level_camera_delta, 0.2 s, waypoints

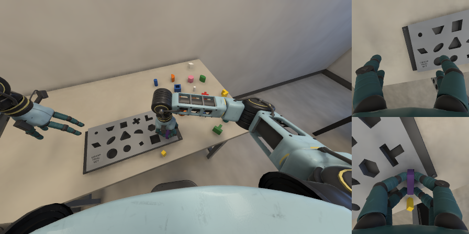R -39 515 253, 2 100 -1, 99 -2 -15, 9, tips 19 -12 131, 19 13 131, -19 12 131, -19 -12 131. L -435 398 201, 0 100 0, 99 0 13, 112, tips 19 66 131, 19 -66 131, -19 -66 131, -19 66 131. Base. Camera 562, 0 83 55, 100 0 0

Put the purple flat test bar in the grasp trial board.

R500510500500500500491t500509496i500483493m500484492r500515493 L500500500500500500500
